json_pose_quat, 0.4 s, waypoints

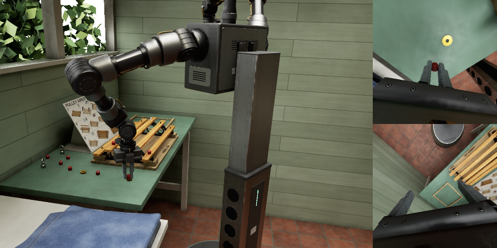R 428 -317 563, 0 0 -100, 0 100 0, 110. L 214 417 39, 0 0 -100, -36 -93 0, 17. Base. Camera -768 1102 642, 66 -69 -30, -72 -70 3
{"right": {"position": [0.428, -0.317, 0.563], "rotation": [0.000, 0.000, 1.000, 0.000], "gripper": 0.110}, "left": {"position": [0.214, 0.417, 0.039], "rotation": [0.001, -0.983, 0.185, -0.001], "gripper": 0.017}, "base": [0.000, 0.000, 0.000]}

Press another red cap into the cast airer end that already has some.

{"right": {"position": [0.429, -0.318, 0.563]}, "left": {"position": [0.304, 0.312, 0.134], "rotation": [0.001, -0.984, 0.180, 0.000], "gripper": 0.000}, "base": [0.000, 0.000, 0.001]}
